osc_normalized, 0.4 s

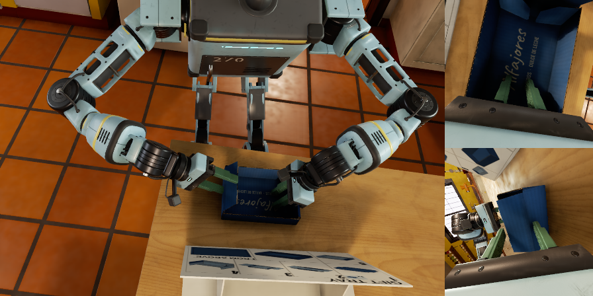R 501 -78 73, 9 88 -47, -5 -47 -88, 58. L 516 67 17, -4 -43 -90, -99 10 0, 31. Base. Camera 982 -192 942, -56 11 -82, 6 99 9

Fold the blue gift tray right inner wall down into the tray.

[0.000, -0.003, -0.009, -0.110, 0.002, -0.004, 0.10, 0.000, 0.000, 0.000, 0.000, 0.000, 0.000, 0.44, 0.000, 0.000, 0.000]
